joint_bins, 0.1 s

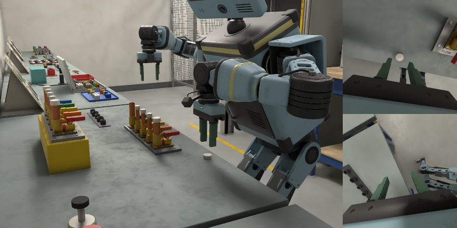R joints 115 97 -67 132 -76 105 -44, 308 -432 163, 0 0 -100, -99 16 0, 60. L joints 109 58 -80 135 -92 95 77, 366 230 60, 0 0 -100, 2 -100 0, 44. Torso joints 391. Base. Camera 877 1118 408, -39 -89 -25, -91 40 -1

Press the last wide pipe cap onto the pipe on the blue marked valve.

128 128 128 128 128 128 128 140 128 128 128 128 128 128 128 106 128 128 128 128
